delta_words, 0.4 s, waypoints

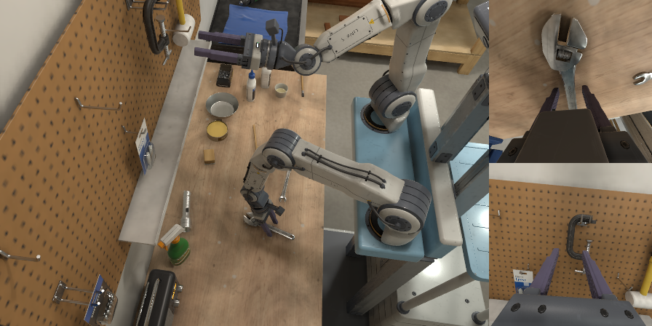R -85 581 706, -99 -9 9, 9 0 100, 46. L 136 1327 577, 34 93 -16, 42 0 91, 46. Camera 1341, 2 84 55, 100 -2 0

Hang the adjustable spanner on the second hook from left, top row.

R left 1 L right 0 tipaway 0 close 40
